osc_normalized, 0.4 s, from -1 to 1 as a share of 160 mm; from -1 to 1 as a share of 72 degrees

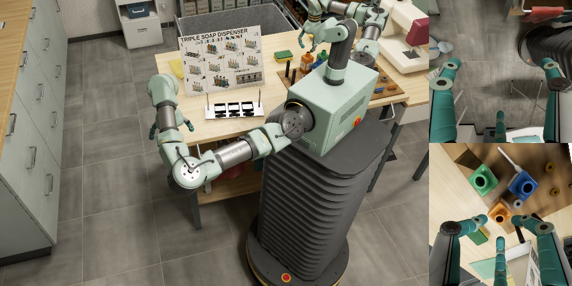R 449 -527 167, 0 0 -100, 2 100 0, 48, tips 0 -35 147, 26 15 147, -26 15 147. L 322 457 316, 0 -1 -100, 0 -100 1, 142, tips 0 82 147, 71 -41 147, -71 -41 147. Base. Camera -417 913 1231, 51 -44 -74, -69 -72 -4

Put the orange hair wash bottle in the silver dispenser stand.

[-0.003, -0.002, -0.005, 0.000, 0.000, 0.000, 0.75, 0.000, 0.082, -0.033, -0.113, -0.061, -0.051, 0.112, -0.061, -0.051, 0.001, 0.008, -0.003, 0.000, 0.000, 0.000, -1.00, 0.000, 0.000, 0.000, 0.000, 0.000, 0.000, 0.000, 0.000, 0.000, 0.000, 0.000, 0.000]
